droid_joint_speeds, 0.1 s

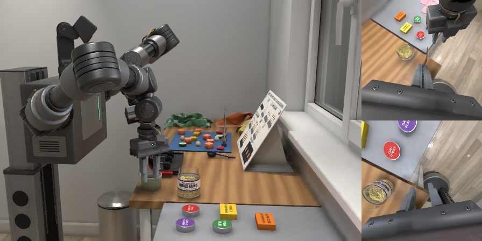R joints 125 41 -115 134 -72 18 45, 399 -268 103, 0 0 -100, -71 -71 0, 32. L joints 126 -4 -92 128 -60 -13 -20, 374 -117 185, 39 -48 -79, -88 -44 -17, 2. Torso joints 656. Base. Camera 613 -1344 511, -11 97 -21, 99 11 0

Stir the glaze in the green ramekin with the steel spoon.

[0.01, -0.01, 0.01, 0.02, 0.00, 0.01, 0.03, 0.71, -0.28, 0.55, -0.10, -0.18, 0.39, 0.33, 0.34, 1.00, -0.001, 0.000, 0.000, 0.00]
